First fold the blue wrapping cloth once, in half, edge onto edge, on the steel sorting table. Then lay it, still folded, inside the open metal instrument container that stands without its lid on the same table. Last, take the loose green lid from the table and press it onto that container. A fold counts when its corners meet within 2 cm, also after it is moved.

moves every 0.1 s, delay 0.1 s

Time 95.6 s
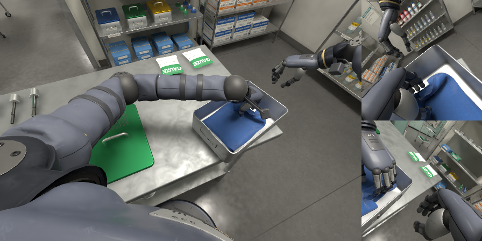C556 R600608369490599503427491567018t515530624i521563626m504564625r487564621l473566609e612562276 L567623346509599506419511442044t515483625i521424626m504424625r488423622l472421609e462582336

L501498506495500507500
L500498504497500504500
hold
L500499500500500500500
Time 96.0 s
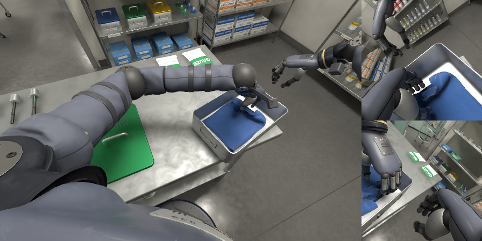C556 R600608369490599503427491567018t515530624i521563626m504564625r487564621l473566609e612562276 L567622348500600500418500442045t515483625i521423626m504423625r488423622l472420609e466578337

hold
L500501500
L502504502
L504508504
L505510504
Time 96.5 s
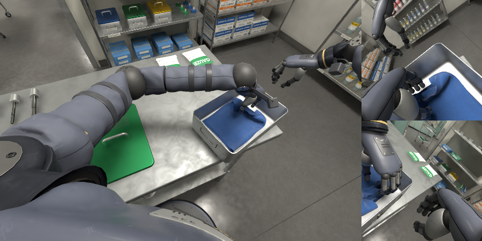C556 R600608369490599503427491567018t515530624i521563626m504564625r487564621l473566609e612562276 L568622349500600500418500442045t515483625i521423626m504423625r488423622l472420609e467578336

L504510503
L503509501
L501508499
L498506498
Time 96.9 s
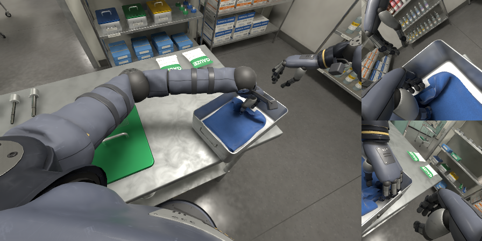C556 R600608369490599503427491567018t515530624i521563626m504564625r487564621l473566609e612562276 L570626350500600500418500442045t515483625i521423626m504423625r488423622l472420609e469580335

L496503497
L494501497
L494500496
L495500496
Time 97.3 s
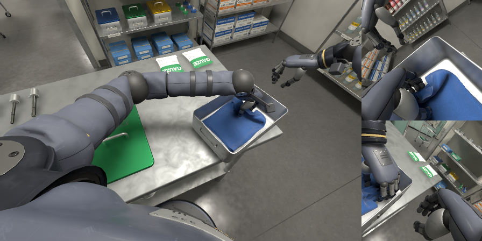C556 R600608369490599503427491567018t515530624i521563626m504564625r487564621l473566609e612562276 L568628349500600500418500442045t515483625i521423626m504423625r488423622l472420609e467581335

L495500496
hold
hold
hold
